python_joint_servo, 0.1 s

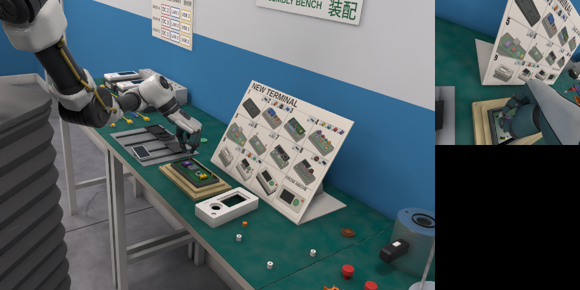R joints 31 -3 50 -40 -78 88, 543 -302 65, 0 0 -100, 18 -98 -1, 1, tips 15 34 124, 16 56 126, 7 44 67, -10 41 60, -21 40 55. Torso joints 458. Base. Camera -598 -696 625, 88 23 -41, 28 -96 5
arm.servo_j([0.546, -0.055, 0.878, -0.698, -1.369, 1.541])
arm.gripper.move(0.001)
arm.move_thumb(0.015, 0.034, 0.124)
arm.move_index(0.016, 0.056, 0.126)
arm.move_middle(0.007, 0.044, 0.067)
arm.move_ring(-0.010, 0.041, 0.060)
arm.move_little(-0.021, 0.040, 0.055)
torso.move(0.458)
base.move(0.000, 0.000, 0.000)

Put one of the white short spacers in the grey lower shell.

arm.servo_j([0.544, -0.053, 0.872, -0.703, -1.359, 1.549])
arm.gripper.move(0.000)
arm.move_thumb(0.016, 0.040, 0.123)
arm.move_index(0.017, 0.051, 0.124)
arm.move_little(-0.020, 0.040, 0.055)
